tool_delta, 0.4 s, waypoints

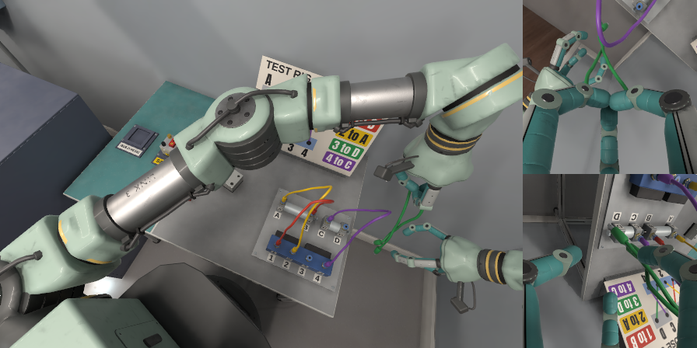R 417 576 109, -39 86 34, -65 -51 56, 65, tips 0 -41 147, 35 20 146, -34 20 146. L 341 395 184, 32 94 -12, -64 31 70, 2, tips 0 8 134, 9 -3 135, -8 -5 134. Base. Camera 765, 8 88 47, 100 -9 0

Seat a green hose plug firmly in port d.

R500500500500500500499t500500500i500499500m500500500 L499501501500500483498t500493495i488505491m510507492 B500500500
